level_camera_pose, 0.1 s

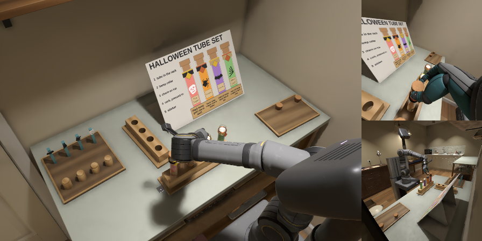R 34 770 613, -29 86 41, 82 0 57, 14, tips 13 20 104, 12 55 105, 6 38 53. Base. Camera 960, 0 74 67, 100 0 0
R509693403471586541582500557014t500500500i500500500m500500500 B500500500

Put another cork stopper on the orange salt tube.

R509693404471586541582500557000t501517496i503483494
